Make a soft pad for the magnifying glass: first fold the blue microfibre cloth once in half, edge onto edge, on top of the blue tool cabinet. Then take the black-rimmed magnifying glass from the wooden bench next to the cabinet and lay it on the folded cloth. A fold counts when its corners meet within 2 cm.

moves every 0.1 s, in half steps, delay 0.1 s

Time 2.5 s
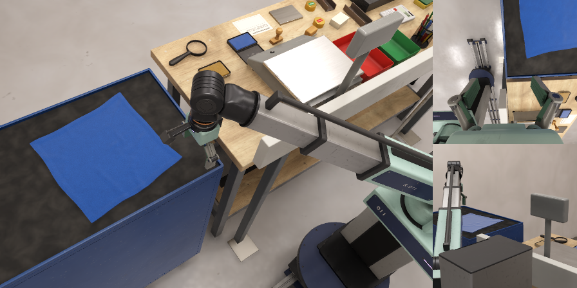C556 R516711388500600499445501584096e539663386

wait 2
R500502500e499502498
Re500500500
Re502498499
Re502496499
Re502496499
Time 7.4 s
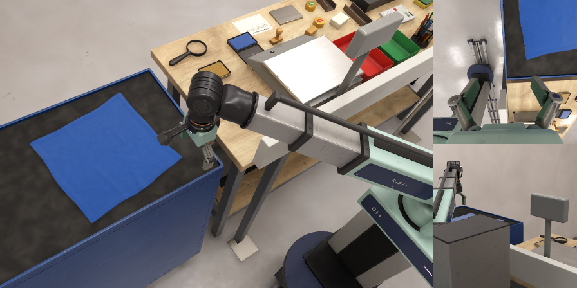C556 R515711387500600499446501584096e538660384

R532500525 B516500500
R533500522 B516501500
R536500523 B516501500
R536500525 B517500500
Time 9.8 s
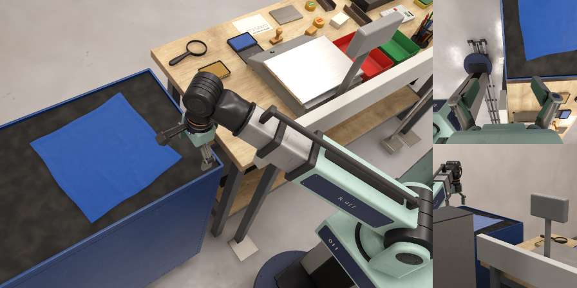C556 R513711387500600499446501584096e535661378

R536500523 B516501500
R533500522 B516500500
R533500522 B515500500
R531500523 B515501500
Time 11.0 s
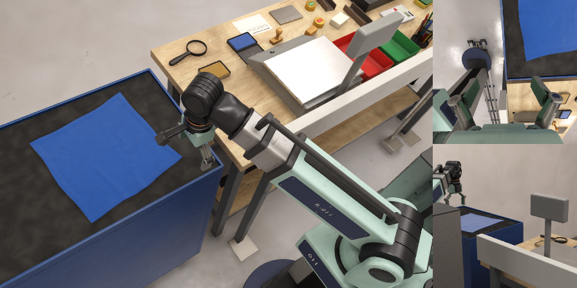C556 R513711386500600499446501584096e534662375

R522502518 B511500500
R521500516 B510500500
R521500512 B510500500
R518500514 B509501500
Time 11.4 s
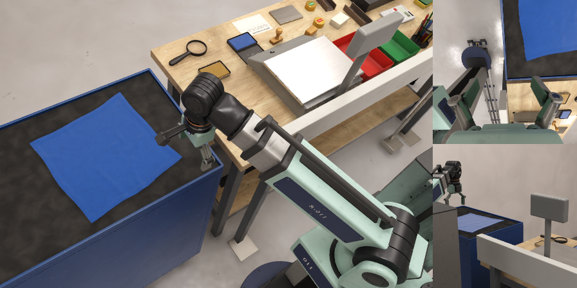C556 R513711386500600499446501584096e533662375

R520500513 B508501500
R519500511 B508500500
R515500513 B507500499
R513500509 B506500499
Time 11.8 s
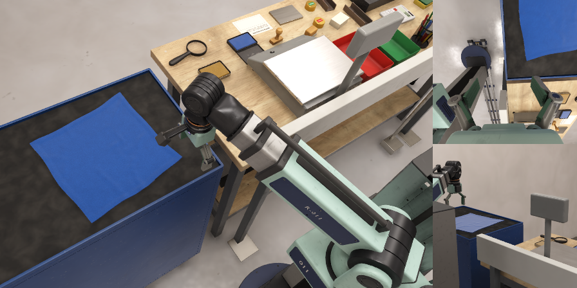C556 R513711387500600499446501584096e533662374

R512498507 B506500500
R512500510 B505500500
R508500507 B504500500
R510500506 B504500500
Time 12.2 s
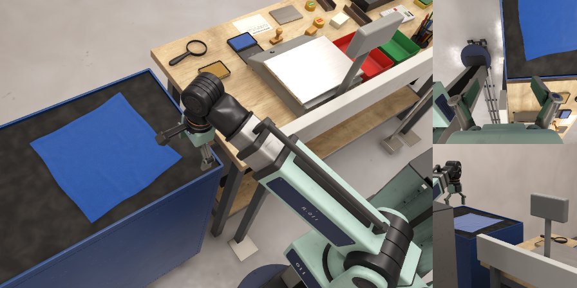C556 R513711387500600499446501584096e533662374

hold
R504500503 B502500500
R504500503 B502500500
R504500503
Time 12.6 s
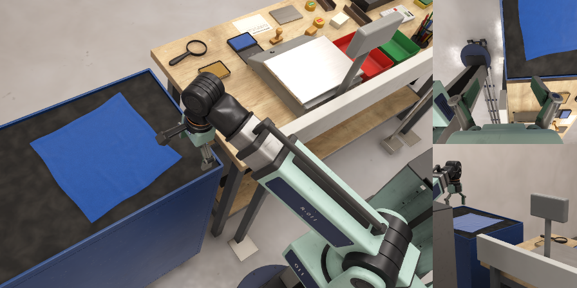C556 R514711387500600499446501584096e533662374

hold
hold
R490502498
R479506497500498500494
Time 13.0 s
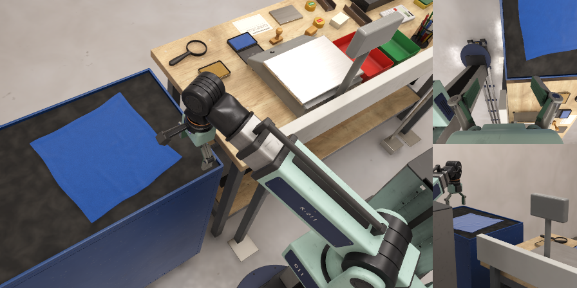C556 R514711387500600499446501584096e533662374

R465510497500496500500
R458514500500494500490
R449518500500494500500
R443522501500494500495
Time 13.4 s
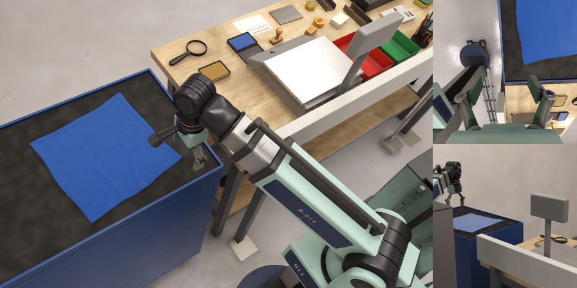C556 R508713387500600499444501583086e529663374

R436526502500494500500
R432530502500492500495
R431532500500492500500
R429534496500492500494
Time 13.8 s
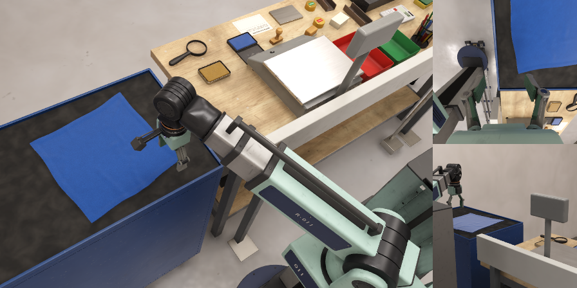C556 R498717387500600499441501581075e520666375

R429538496501492502500
R430544498501492502495
R435550498499492503500
R441554498498492501495
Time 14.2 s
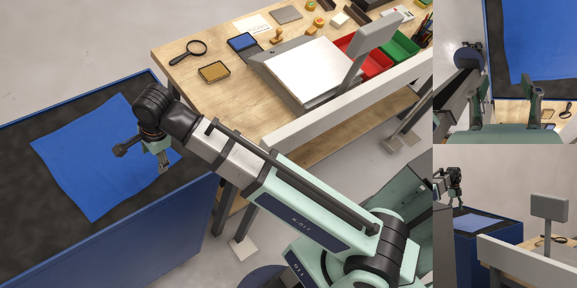C556 R487724387500600499437501578064e509671375

R447558497500492500500
R453558499500492500497
R460558500500492500500
R467558501
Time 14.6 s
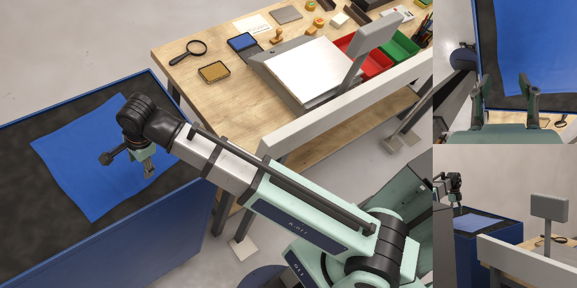C556 R478733386500600499434501575055e501678375

R474556501
R479552503
R484544503
R488534503
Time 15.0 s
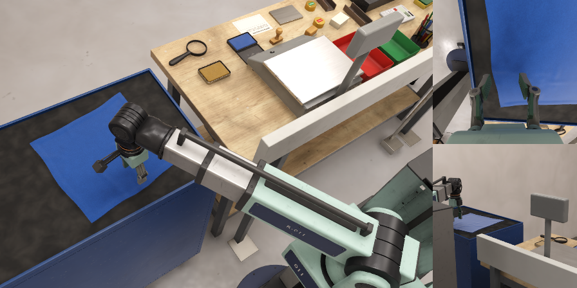C556 R474742387500600498433501574055e496686376

R492522502
hold
hold
hold
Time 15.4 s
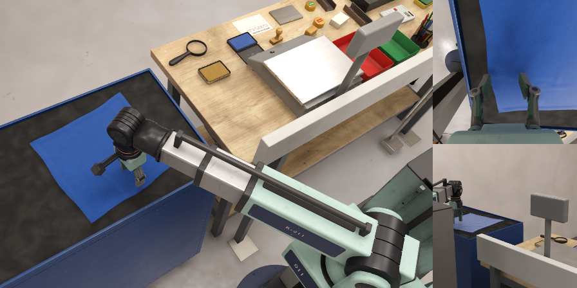C556 R472745387500600499433501574055e495690376

hold
R500502500500498500500
R499506503
R499510503501498502500
R497514504
R499516503
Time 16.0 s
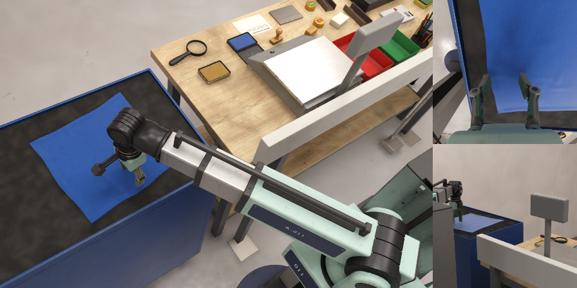C556 R472746387500600499432501573055e495690377

R499516503
R499516503
R496514502
R496512502
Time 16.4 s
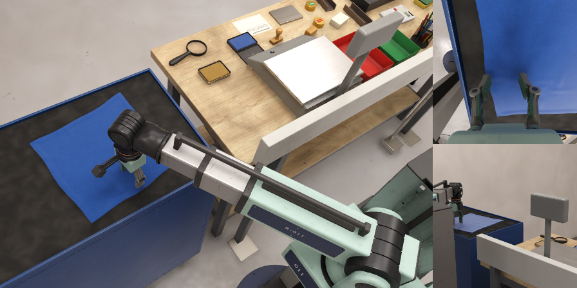C556 R472749388500600499432501573055e495692377

R498514501
R501514502
R501512502
R500510500
